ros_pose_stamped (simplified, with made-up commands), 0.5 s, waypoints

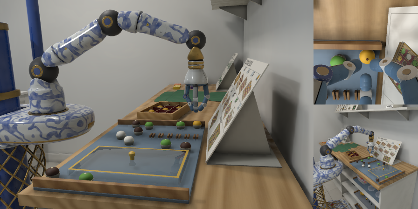R 668 32 86, 0 0 -100, 86 -52 0, 15, tips 0 -15 147, 13 8 147, -14 8 147. Base. Camera 729 -1019 307, -20 96 -19, 98 19 -4
pose: {position: {x: 0.6680, y: 0.0317, z: 0.0860}, orientation: {x: -0.870, y: -0.492, z: 0.000, w: 0.002}}
gripper: {position: 0.0151}
thumb: {thumb_x: 0.0000, thumb_y: -0.0151, thumb_z: 0.1467}
index: {index_x: 0.0131, index_y: 0.0076, index_z: 0.1470}
middle: {middle_x: -0.0141, middle_y: 0.0082, middle_z: 0.1471}
base: {forward: 0.0000, left: 0.0000, turn_left: 0.000}

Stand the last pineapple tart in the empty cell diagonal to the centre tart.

pose: {position: {x: 0.6730, y: 0.0223, z: 0.0575}, orientation: {x: -0.873, y: -0.487, z: -0.002, w: -0.002}}
gripper: {position: 0.0153}
index: {index_x: 0.0131, index_y: 0.0074, index_z: 0.1470}
middle: {middle_x: -0.0141, middle_y: 0.0081, middle_z: 0.1472}
base: {forward: 0.0001, left: -0.0002, turn_left: 0.000}
